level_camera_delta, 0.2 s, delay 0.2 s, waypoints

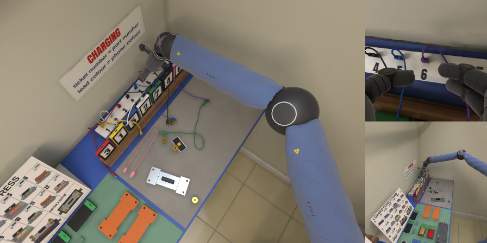R -154 956 604, -39 92 9, 50 13 85, 40, tips 0 -28 159, 15 26 160, -15 43 170. Base. Camera 1880, 1 94 35, 100 -1 0

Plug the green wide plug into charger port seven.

R509500505494504488501t500500500i500501500m500502501 B500500499
